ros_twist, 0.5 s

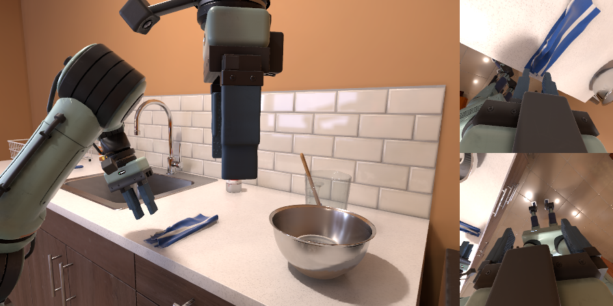R 297 24 273, 0 0 -100, 0 -100 0, 94. L 146 427 73, 38 -9 -92, 89 -24 39, 28. Camera 258 -250 317, 14 98 -15, 99 -14 1

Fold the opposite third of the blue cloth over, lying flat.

right_twist: {linear: {x: 0.000, y: 0.000, z: 0.000}, angular: {x: 0.00, y: 0.00, z: 0.00}}
right_gripper: {position: 0.094}
left_twist: {linear: {x: 0.121, y: 0.031, z: 0.047}, angular: {x: 0.26, y: 0.45, z: -0.76}}
left_gripper: {position: 0.060}
